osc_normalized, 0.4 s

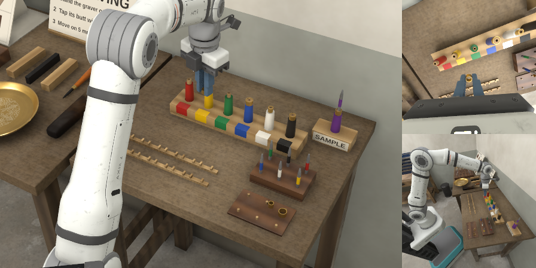R 563 -274 138, 0 0 -100, -78 -62 0, 14. Base. Camera -566 -135 1039, 73 -8 -68, -12 -99 -1

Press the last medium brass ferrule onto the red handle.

[0.458, 0.138, -0.030, -0.003, -0.007, 0.340, 0.87, 0.000, 0.000, 0.000]
